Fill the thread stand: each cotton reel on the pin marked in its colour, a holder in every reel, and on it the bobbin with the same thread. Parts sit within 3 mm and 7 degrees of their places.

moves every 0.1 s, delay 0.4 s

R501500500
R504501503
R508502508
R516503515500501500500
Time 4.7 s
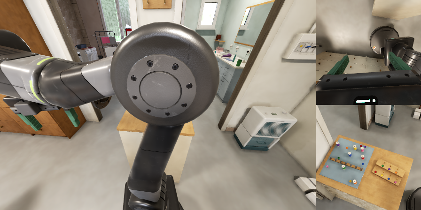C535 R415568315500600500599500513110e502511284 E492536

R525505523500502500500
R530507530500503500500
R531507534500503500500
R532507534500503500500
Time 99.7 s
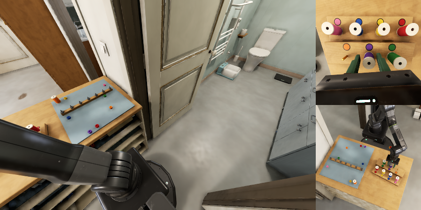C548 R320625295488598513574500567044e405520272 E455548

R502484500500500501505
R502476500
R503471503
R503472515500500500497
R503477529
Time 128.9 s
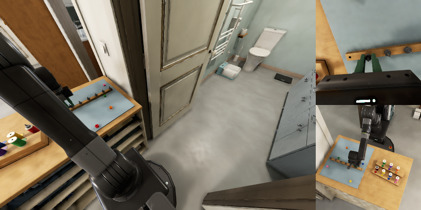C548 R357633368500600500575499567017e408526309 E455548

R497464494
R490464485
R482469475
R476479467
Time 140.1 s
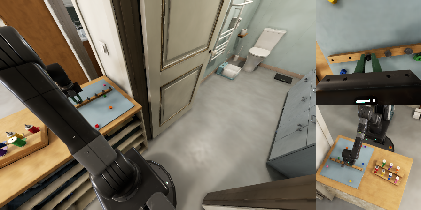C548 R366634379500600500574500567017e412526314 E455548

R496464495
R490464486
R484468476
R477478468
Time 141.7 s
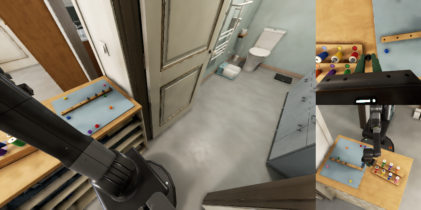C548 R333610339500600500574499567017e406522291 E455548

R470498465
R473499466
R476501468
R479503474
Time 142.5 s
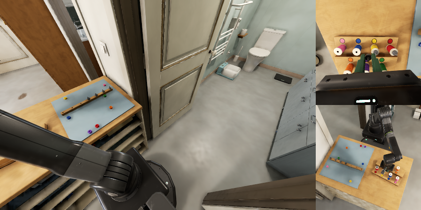C548 R307610309500600500574500567017e392530281 E455548

R501507498
R502503499
R501501500
hold
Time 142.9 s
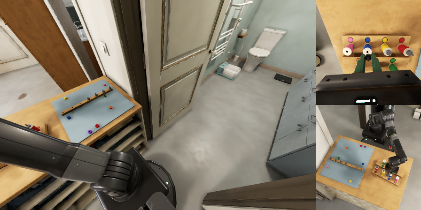C548 R302616304500600500574500567017e388533279 E455548

hold
hold
hold
R502498500
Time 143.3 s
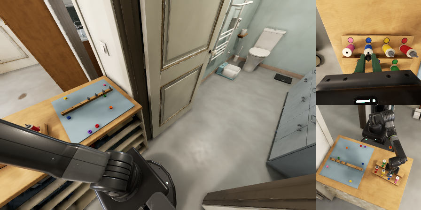C548 R302617304500600500574500567017e388533279 E455548

R503498501
hold
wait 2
R501501499
R500502498
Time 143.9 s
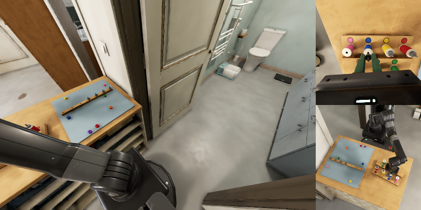C548 R303617304500600500574500567017e388533279 E455548

R501503498
R501503499
R502503500
R501502501
R501502501
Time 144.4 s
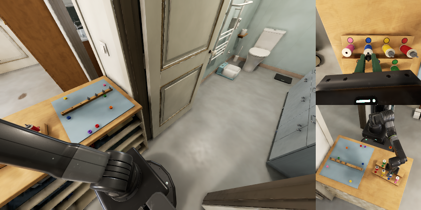C548 R302618304500600500574500567017e388533279 E455548

R501502500
R501502499
R501502499
R502503500
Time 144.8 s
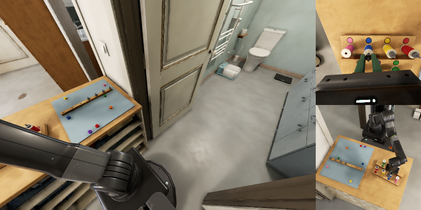C548 R302620304500600500574500567017e387533279 E455548

R502503500
R502502500
R502502500
R502502500
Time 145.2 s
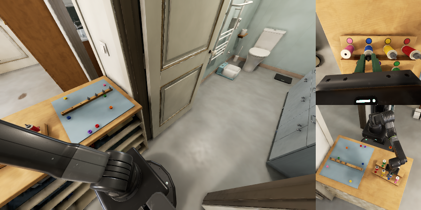C548 R302621303500600500574500567017e387534279 E455548

hold
hold
R501499499
hold
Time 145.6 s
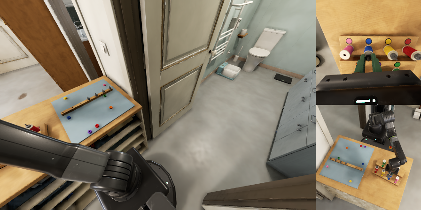C548 R303623304500600500574500567017e387534279 E455548

hold
hold
R501499500500500500518
hold
hold
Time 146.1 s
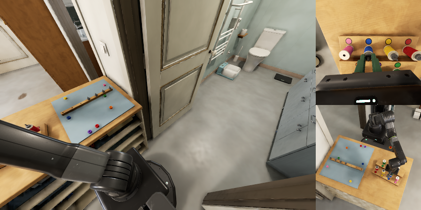C548 R303623303500600500574500567017e387534279 E455548

hold
hold
hold
hold
hold
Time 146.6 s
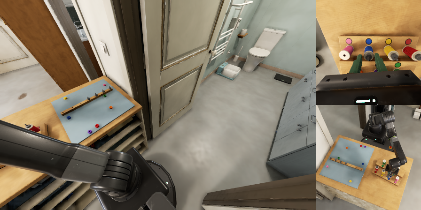C548 R303623303500600500574500567035e387534279 E455548

R501492499
R502484499
R505475503
R509473509
R519482521
R529493532
R534500538
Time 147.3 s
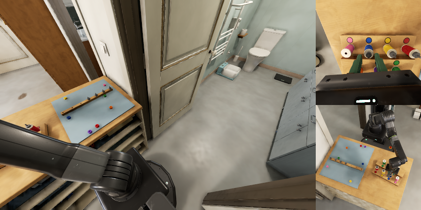C548 R303617304500600500574500567035e389532279 E455548

R535503538
R535505538
R534505538
R533503538
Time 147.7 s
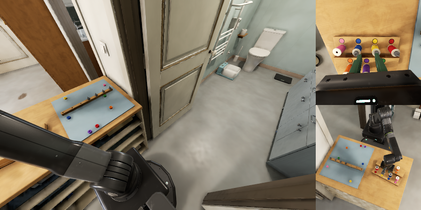C548 R313613316500600500574500567035e396527284 E455548

R532502538
R533501538
R535502537500500500500
R535502538
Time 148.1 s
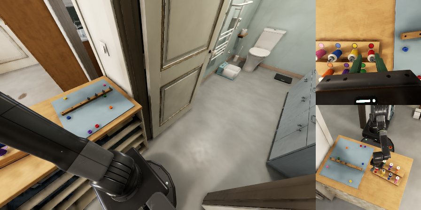C548 R329615334500600500574500567035e403523290 E455548

R534502539
R533503538
R532505537
R532505537
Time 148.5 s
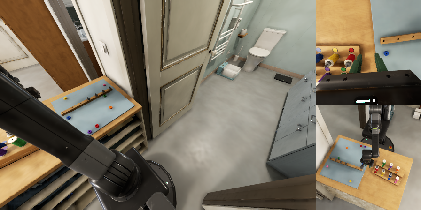C548 R342616349500600500574500567035e409521297 E455548

R532504538
R533504539
R532504539
R531505536
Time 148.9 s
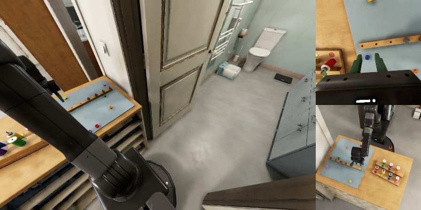C548 R356618365500600500574500567035e414521304 E455548

R528508531
R520514523
R512520514
R506522505
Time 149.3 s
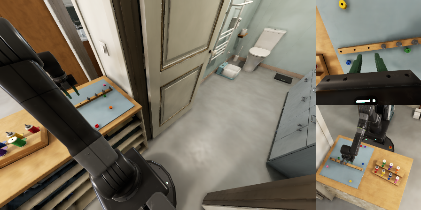C548 R369621382500600499574501567035e417523313 E455548

R503519500
R501514498
R501510499
hold
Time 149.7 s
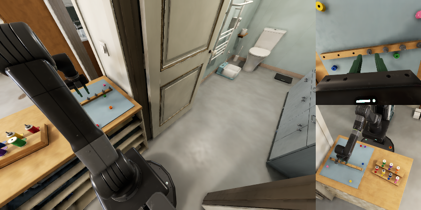C548 R375629389500600500574500567035e417526318 E455548

R501501499
hold
R500499499
hold
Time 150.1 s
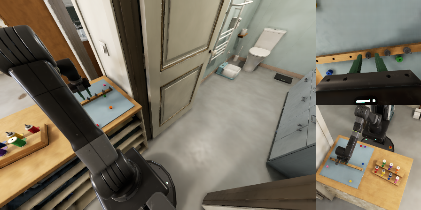C548 R376633389500600500574500567035e416527320 E455548

hold
R500499499
R499500498
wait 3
R502502500
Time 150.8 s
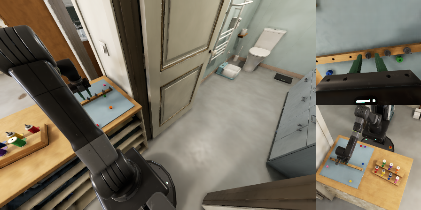C548 R375633388500600500574500567035e415527320 E455548

R502505500
R502506499
R502506499
hold
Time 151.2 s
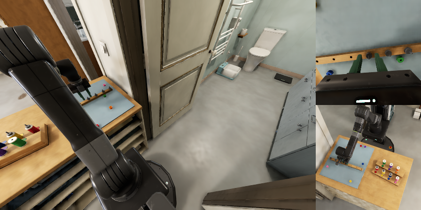C548 R376634388500600500574500567035e415527320 E455548

hold
R501499499500500500466
hold
hold
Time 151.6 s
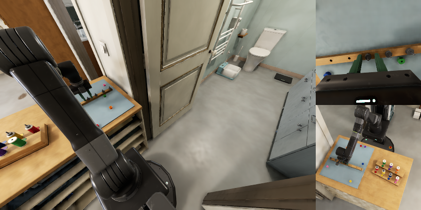C548 R376636388500600500574500567035e415528321 E455548

hold
hold
hold
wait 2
R500498499
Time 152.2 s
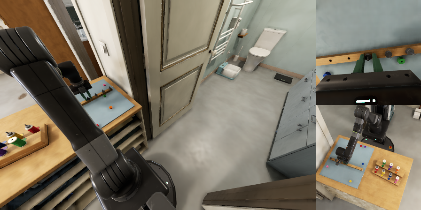C548 R376636388500600500574500567017e415528321 E455548

R500497499
R501495499
R501493500
R500491500
R500489499
R500484498
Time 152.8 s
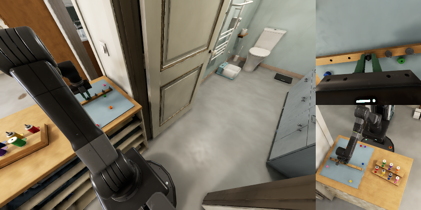C548 R376635388500600500574500567017e415528320 E455548

R500478498
R499471496
R495465493
R487463484
